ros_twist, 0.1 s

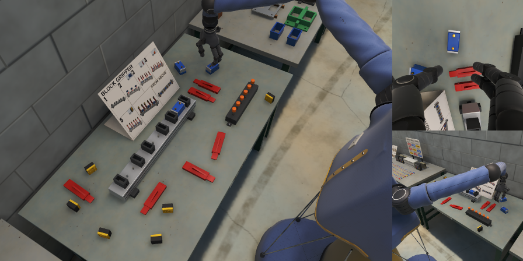R 932 -462 147, -1 0 -100, -97 23 1, 66, tips 0 -45 177, 15 43 178, -15 43 178. Base. Camera 320 739 1379, 29 -50 -82, -87 -50 0

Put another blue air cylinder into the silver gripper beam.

twist: {linear: {x: 0.011, y: -0.184, z: -0.178}, angular: {x: -0.04, y: -0.01, z: -0.11}}
gripper: {position: 0.066}
thumb: {thumb_x: 0.000, thumb_y: 0.000, thumb_z: 0.000}
index: {index_x: 0.000, index_y: 0.000, index_z: 0.000}
middle: {middle_x: 0.000, middle_y: 0.000, middle_z: 0.000}
cmd_vel: {linear: {x: 0.000, y: 0.000}, angular: {z: 0.00}}
